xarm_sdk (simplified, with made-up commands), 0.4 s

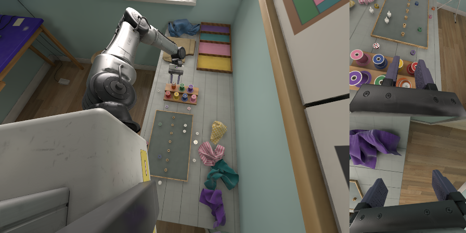R 293 -321 148, 0 0 -100, 0 -100 0, 94. L 271 548 162, -29 -78 -55, -95 31 6, 34. Head 79 69. Camera 171 55 815, 7 36 -93, 98 -20 0
right.set_servo_cartesian([293.0, -321.0, 148.5, -179.9, 0.0, 0.0])
right.set_gripper_position(850)
left.set_servo_cartesian([270.9, 547.9, 161.7, 173.9, -56.4, -102.8])
left.set_gripper_position(311)
head.move(78.6, 68.8)

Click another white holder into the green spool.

right.set_servo_cartesian([292.9, -321.4, 148.6, -180.0, 0.0, 0.0])
left.set_servo_cartesian([276.7, 455.3, 164.3, 165.5, -47.1, -81.8])
